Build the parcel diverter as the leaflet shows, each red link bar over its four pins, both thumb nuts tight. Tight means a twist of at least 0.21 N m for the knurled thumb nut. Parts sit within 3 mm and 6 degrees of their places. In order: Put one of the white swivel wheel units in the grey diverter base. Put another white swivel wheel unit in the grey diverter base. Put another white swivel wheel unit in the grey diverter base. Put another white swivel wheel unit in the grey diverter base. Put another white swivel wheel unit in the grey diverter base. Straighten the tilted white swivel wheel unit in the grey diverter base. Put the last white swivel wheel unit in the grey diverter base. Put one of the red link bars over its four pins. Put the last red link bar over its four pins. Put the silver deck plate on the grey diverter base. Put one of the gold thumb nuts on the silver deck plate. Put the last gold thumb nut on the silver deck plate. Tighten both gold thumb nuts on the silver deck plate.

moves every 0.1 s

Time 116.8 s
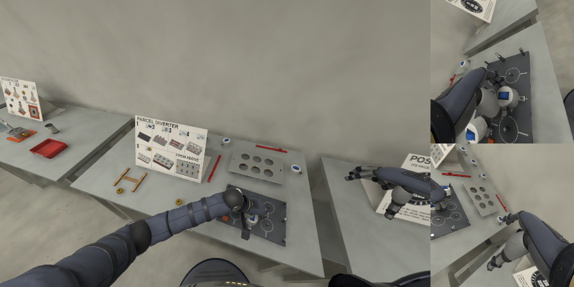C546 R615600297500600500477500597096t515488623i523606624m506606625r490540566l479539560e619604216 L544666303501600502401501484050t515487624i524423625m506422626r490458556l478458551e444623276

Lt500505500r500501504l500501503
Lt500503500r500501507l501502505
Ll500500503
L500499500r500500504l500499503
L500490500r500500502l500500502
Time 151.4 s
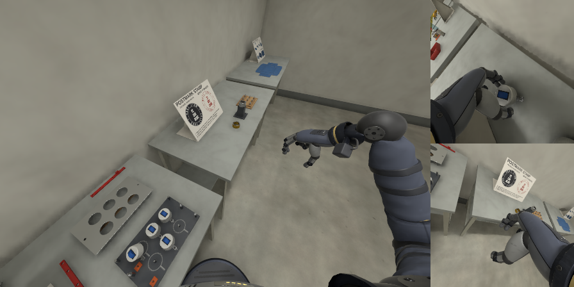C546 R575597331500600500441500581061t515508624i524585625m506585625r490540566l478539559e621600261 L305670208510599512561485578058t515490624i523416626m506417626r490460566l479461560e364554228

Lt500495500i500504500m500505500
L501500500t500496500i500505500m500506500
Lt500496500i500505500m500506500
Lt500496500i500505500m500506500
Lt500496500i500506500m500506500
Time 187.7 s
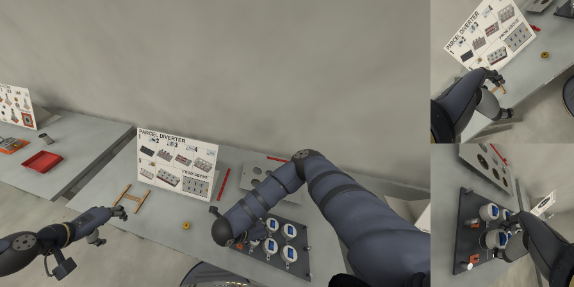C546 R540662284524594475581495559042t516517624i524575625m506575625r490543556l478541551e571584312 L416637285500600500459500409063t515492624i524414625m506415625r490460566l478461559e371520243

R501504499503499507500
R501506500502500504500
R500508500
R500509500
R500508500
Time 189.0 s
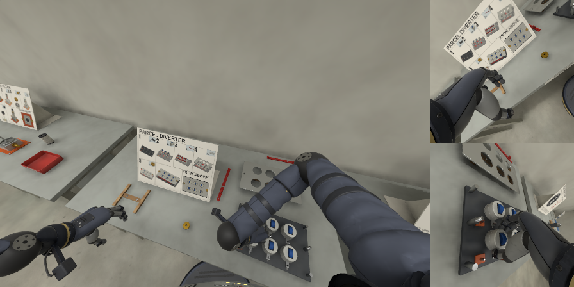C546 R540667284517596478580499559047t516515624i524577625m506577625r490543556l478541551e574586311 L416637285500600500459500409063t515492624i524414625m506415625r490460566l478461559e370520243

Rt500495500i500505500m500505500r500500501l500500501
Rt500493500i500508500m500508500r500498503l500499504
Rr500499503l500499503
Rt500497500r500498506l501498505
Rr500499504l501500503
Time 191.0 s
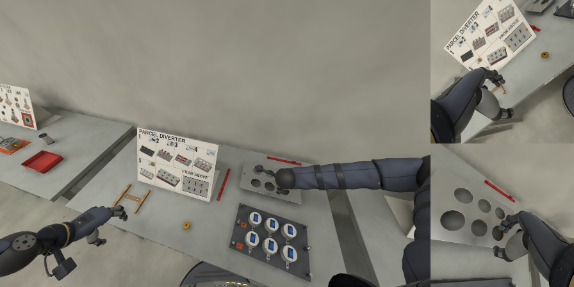C546 R582655334509599488557504582040t515520624i524576626m506576625r490540566l479539560e622562290 L416637285500600500459500409063t515492624i524414625m506415625r490460566l478461559e370520243

R538499546503491504500t500506499i500495499m500496499r500500499l500500499
R538500546503491503500t500503500i500495500m500496500r500500501l501500500
R538500546503492503500t500502500i500495500m500496500e505493494
R538500546503492504500t500502501i500496500m500497501r500500501e500494501
R538500546503492503500m500496501
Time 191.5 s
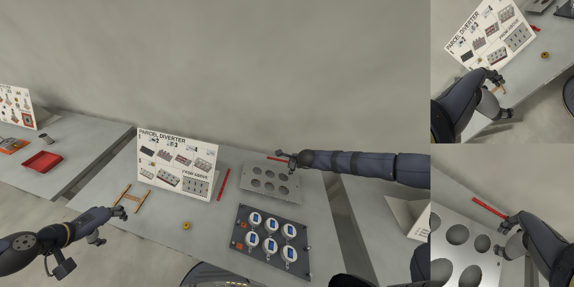C546 R604655359504600494543504590030t515524624i524569625m506570625r490540566l479539560e626558285 L416637285500600500459500409063t515492624i524414625m506415625r490460566l478461559e370520243

R537500546503491503500t500503500m500499500r500500499
R535500546503491503500t499500500m500499500e491507510
R533502542503493503500t500502499m500499499e487511515
R528508535503494502500t500508498i500497499m500495499r500500499l500500499
R520513527503495501500t500503500i500496500m500496500r500500501l499500500
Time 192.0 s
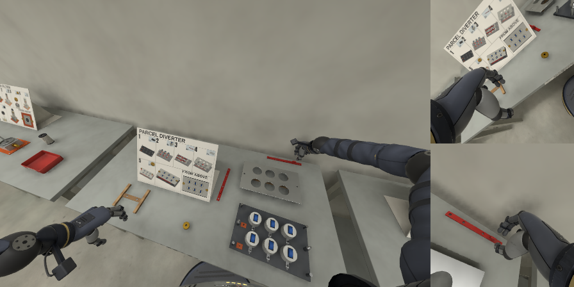C546 R622657381501600498529501596021t515530623i524567625m506566624r490540565l479539559e620562292 L416637285500600500459500409063t515492624i524414625m506415625r490460566l478461559e370520243

R510516515t500505500i500498500m500498500r500500499
R503515506t500496501i500502501m500501501r500500501
R500509502501500500500t500501500i500499500m500499500l501500500
Rt501510497i499494499m500494498r500500498l501500498
Rt499500500i500499500m500499500r499500500l501500500
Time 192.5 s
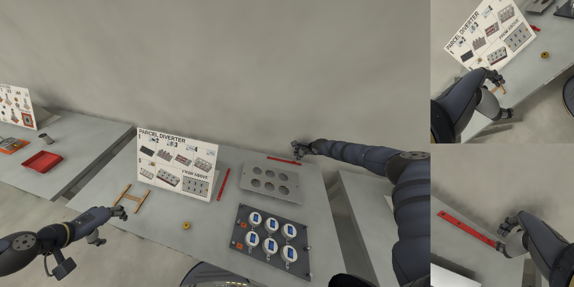C546 R623662384500600500528500596016t516533623i523564625m506564624r490540566l479539559e616567295 L416637285500600500459500409063t515492624i524414625m506415625r490460566l478461559e370520243

Rt499497501i500500501r500500501
R499503500r500500501l500500501
R500509500t500497501
R500514500
R500517500500501501500
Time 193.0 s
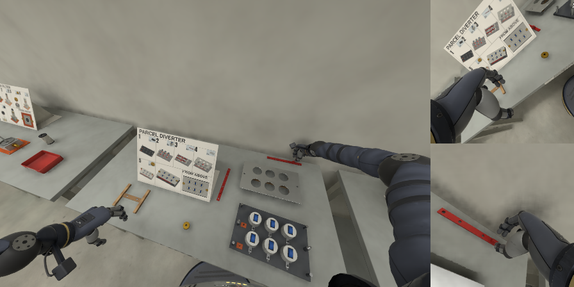C546 R623666384500600500528500596020t515529624i523564626m506565625r490540566l479539559e615570296 L416637285500600500459500409063t515492624i524414625m506415625r490460566l478461559e370520243

R500517500
R500515500500500500500
R500512500
R500506500
hold
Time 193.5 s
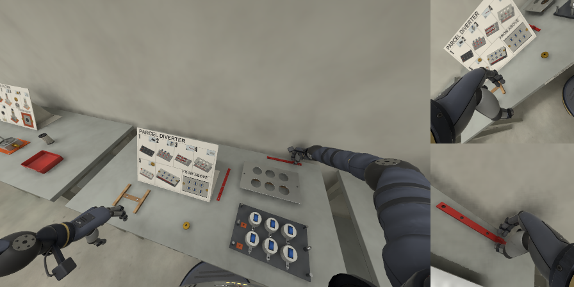C546 R623672384500600500528500596020t515529624i523564626m506565625r490540566l479539559e611576297 L416637285500600500459500409063t515492624i524414625m506415625r490460566l478461559e370520243

hold
Rt500506500i500493499m500495500
hold
Ri500494500m500495500
Rt500505500i500496500m500495500
Rt500505500i500495500m500495500
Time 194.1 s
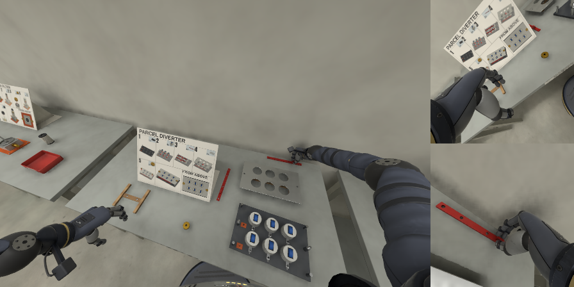C546 R623672384500600500528500596005t515536625i524556626m506557625r490540566l479539559e611576297 L416637285500600500459500409063t515492624i524414625m506415625r490460566l478461559e370520243

Rt500505500i500495500m500495500
Rt500500499i500499500m500495500
Rt500504499i500498499m500499499
Rt501510497i499495498m500498498r500500499l500500499
Rt501516495i499493497m499496497r500500497l501500497
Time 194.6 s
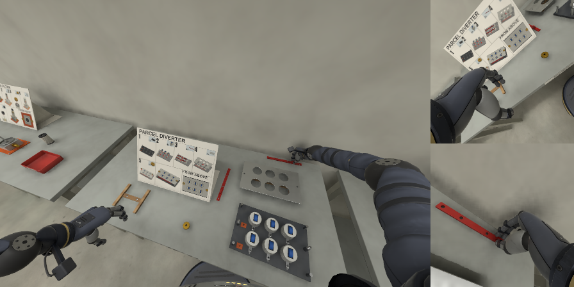C546 R623672384500600500528500596002t515538625i524555626m507555625r490540565l478539559e611576297 L416637285500600500459500409063t515492624i524414625m506415625r490460566l478461559e370520243

Rt502517494i498492497m499494497
Rt502515495m499493497r500500497l501501497
Rr500500497l501500497
Rl500500498
R500497500r500500497l500500498
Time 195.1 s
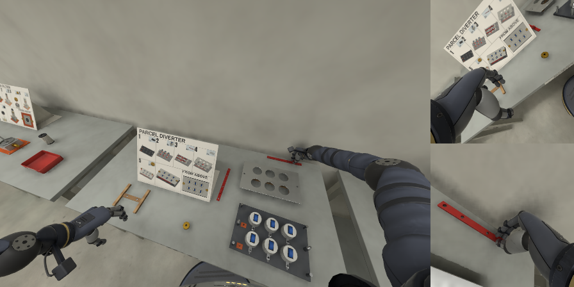C546 R623672384500600500528500596001t515539625i524554625m506555625r490540561l479539554e611576297 L416637285500600500459500409063t515492624i524414625m506415625r490460566l478461559e370520243

R500489500
R500479500r500501497l500501498e509478498
R499467500e514472496
R498460498e518469490
R496458494500498500500i498491497m500494497r500501499l500501499
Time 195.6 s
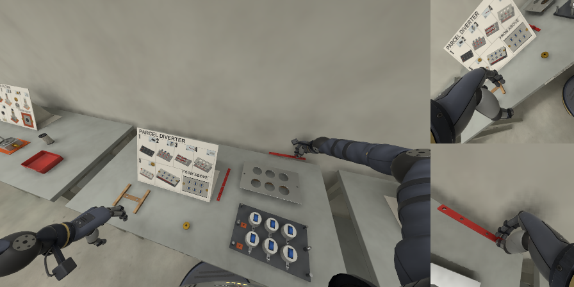C546 R623657383500600500528500596001t515538625i524554626m506555625r490541558l479540552e617565294 L416637285500600500459500409063t515492624i524414625m506415625r490460566l478461559e370520243

R493460490500496500500
R489467485500494501500
R487473482500492501500r499501499l500501499
R486477481499492500500
R485479480499492500500
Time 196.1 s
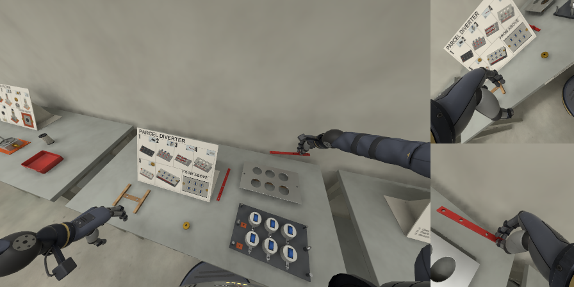C546 R616640375500600500516500599001t515538625i524554626m506555625r490542556l478542551e628554283 L416637285500600500459500409063t515492624i524414625m506415625r490460566l478461559e370520243

R484480480500492501500
R484480480500491501500
R485479480499491500500
R485479480499492500500e508491482
R485480479500492501500
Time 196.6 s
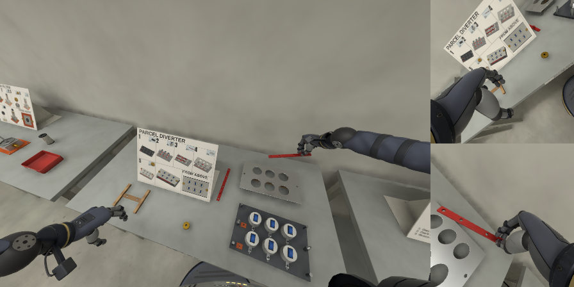C546 R608629364500600500500500600001t515538625i524554626m506555625r490542556l478542551e634549271 L416637285500600500459500409063t515492624i524414625m506415625r490460566l478461559e370520243

R485480479500492501500
R485480479499492500500
R485480480499491500500
R485480480500491500500
R484480480500492501500
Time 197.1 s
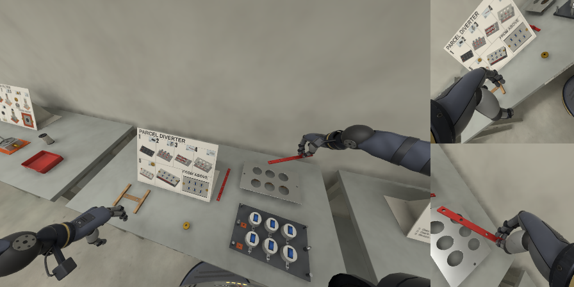C546 R600619353500600501485500599001t515538625i524554626m506555625r490542556l478542551e638549260 L416637285500600500459500409063t515492624i524414625m506415625r490460566l478461559e370520243

R484480480499492501500
R485480480499492500500
R485480480500492500500
R485481479500492500500
R485480480499492500500
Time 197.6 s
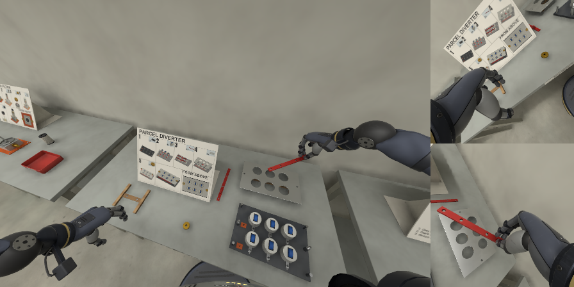C546 R591607341500600501469499595001t515538625i524554626m506555625r490542556l478542551e640550250 L416637285500600500459500409063t515492624i524414625m506415625r490460566l478461559e370520243

R485480480499491501500
R485480480500491501500
R485480480500492500500i497490496m499495498r500501499
R485480480499492500500
R486481481499492500500
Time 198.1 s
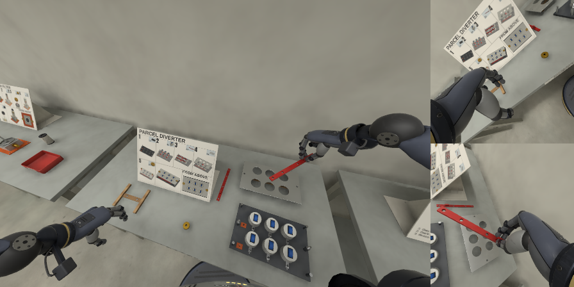C546 R583596330500600500454500589001t514538625i524554626m506555625r490543556l478542551e641552244 L416637285500600500459500409063t515492624i524414625m506415625r490460566l478461559e370520243

R489485485500494500500
R492489489500496501500
R496494494
R499499499499499500500
hold
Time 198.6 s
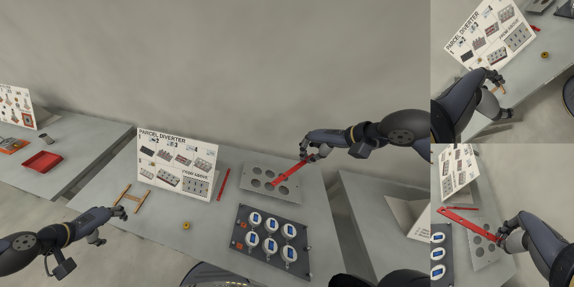C546 R580592326500600500449500586001t514538625i524554626m506555625r490543556l478542551e641552242 L416637285500600500459500409063t515492624i524414625m506415625r490460566l478461559e370520243

hold
R500499500 L500499500
R500494500e500495500 L500494499e500494500
R500485500e500487500 L500486499e500486500
R500478500e500481500 L500479500e500479499
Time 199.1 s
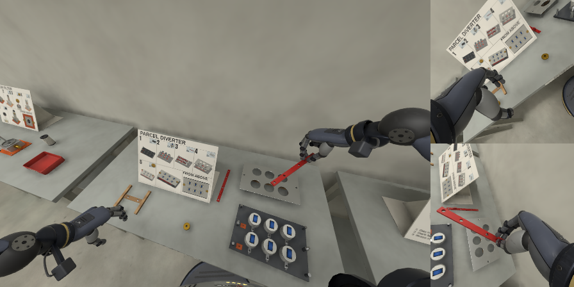C546 R580591326500600500449500586001t514538625i524554626m506555625r490543556l478542551e641552243 L416636285500600500459500409063t515492624i524414625m506415625r490460566l478461559e371520243

R500475499e500479500 L500475500e502475498
R500476500e500479500 L500476500e502476499
R500480500e500480500 L500479500e500479500
R500479500e500479500 L500480500e500480500
R500479500e500480500 L500481500e500481500
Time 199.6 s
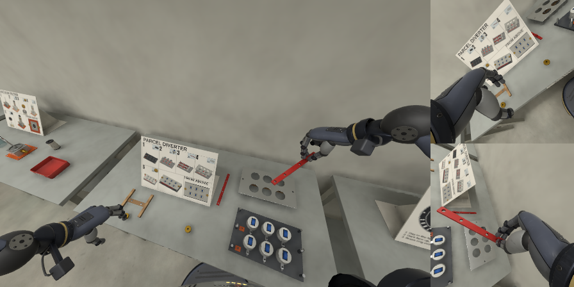C546 R580590326500600500449500586001t514538625i524554626m506555625r490543556l478542551e641553243 L416635285500600500459500409063t515492624i524414625m506415625r490460566l478461559e371519242

R499485500e500482500 L500485499e498485501
R500492500e500486499 L500492499e497493502
R500498500 L500498500
hold
hold
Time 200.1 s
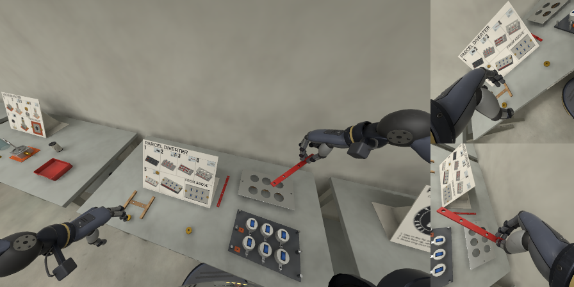C546 R580592326500600500449500586001t514538625i524554626m506555625r490543556l478542551e641552243 L416637285500600500459500409063t515492624i524414625m506415625r490460566l478461559e370520243

hold
R494506503500502500500
R487513507501505500500
R479521511501508500500
R472528515501510500500
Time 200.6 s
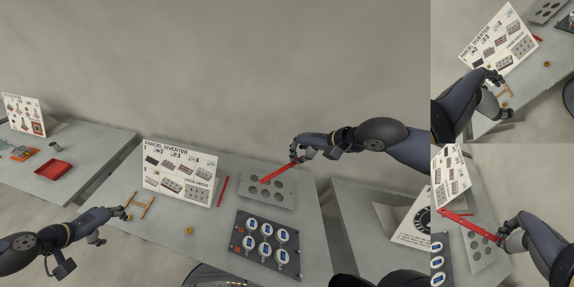C545 R573599330500600501457499590001t514538625i524554626m506555625r490543556l478542551e640550249 L416637285500600500459500409063t515492624i524414625m506415625r490460566l478461559e370520243

R467535520502512500500
R464539522502513501500e482488557
R463541523502514501500
R463542522503515500500
R464545514503516501500
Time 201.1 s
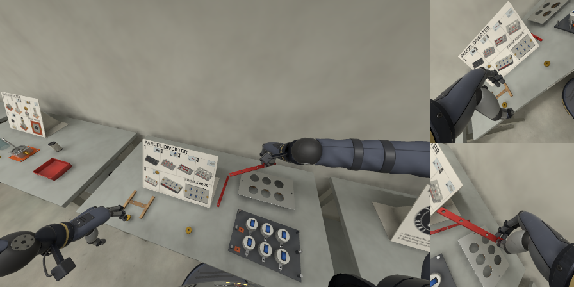C546 R553621341500600504482496598001t514538625i524554626m506555625r490543556l478542551e629546280 L416636285500600500459500409063t515492624i524414625m506415625r490460566l478461559e371519242

R470545504503516501500
R485540481502514501500
R500533457502511501500e497527501
R509528445502509501500e505525490
R512526444502509501500t503514495i498489495m500495498e505526488
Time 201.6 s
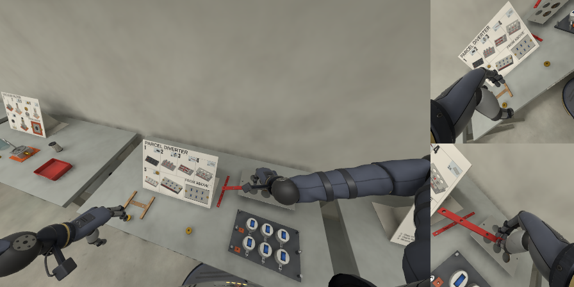C546 R549641324499600507504493600001t514538625i524554626m506555625r490543556l478542551e622561290 L416637285500600500459500409063t515492624i524414625m506415625r490460566l478461559e370520243

R512526445501509500500e504528488
R511527447501509500500e504535483
R511527448501509501500e504537478
R511526447501508501500t503512496i497492497m500496498e505537472
R512526445501508501500t502510497i497493498m500497499e503536469
